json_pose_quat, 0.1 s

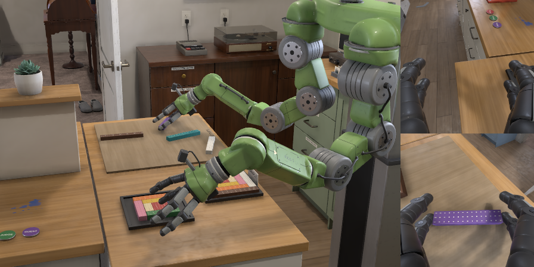R 467 -602 936, 69 -39 -62, -49 -87 0, 102, tips 18 -60 147, 18 57 148, -18 64 146, -18 -64 146. L 659 299 1037, 81 -14 -57, -17 -99 0, 126, tips 18 72 146, 18 -72 146, -18 -72 147, -18 72 147. Base. Camera 855 1367 1641, -25 -90 -36, -96 27 0
{"right": {"position": [0.467, -0.602, 0.936], "rotation": [0.112, 0.870, -0.227, 0.423], "gripper": 0.102, "thumb": [0.018, -0.060, 0.147], "index": [0.018, 0.057, 0.148], "middle": [-0.018, 0.064, 0.146], "ring": [-0.018, -0.064, 0.146]}, "left": {"position": [0.659, 0.299, 1.037], "rotation": [0.040, 0.884, -0.077, 0.460], "gripper": 0.126, "thumb": [0.018, 0.072, 0.146], "index": [0.018, -0.072, 0.146], "middle": [-0.018, -0.072, 0.147], "ring": [-0.018, 0.072, 0.147]}, "base": [0.000, 0.000, 0.000]}

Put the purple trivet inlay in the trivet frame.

{"right": {"position": [0.466, -0.602, 0.942], "gripper": 0.108, "thumb": [0.018, -0.062, 0.146], "index": [0.018, 0.062, 0.147], "middle": [-0.018, 0.063, 0.147], "ring": [-0.018, -0.062, 0.147]}, "left": {"thumb": [0.018, 0.071, 0.147], "index": [0.018, -0.071, 0.146], "middle": [-0.018, -0.071, 0.147], "ring": [-0.018, 0.072, 0.146]}}
